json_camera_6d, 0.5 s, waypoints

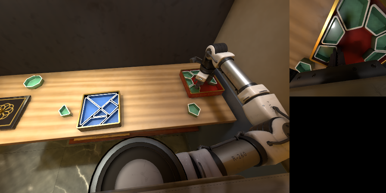R 303 -58 687, 0 59 81, 61 -64 47, 2. Base. Head -6 54. Camera 555, 0 -59 -81
{"arm": {"position": [0.303, -0.058, 0.687], "rotation": [-0.789, -0.496, 0.362, 0.614, -0.635, 0.468], "gripper": 0.002}, "base": [0.000, 0.000, 0.000], "head": [-0.104, 0.942]}

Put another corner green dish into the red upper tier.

{"arm": {"position": [0.303, -0.058, 0.687], "rotation": [-0.784, -0.504, 0.362, 0.621, -0.631, 0.465], "gripper": 0.017}, "base": [0.000, 0.000, 0.000], "head": [-0.103, 0.942]}
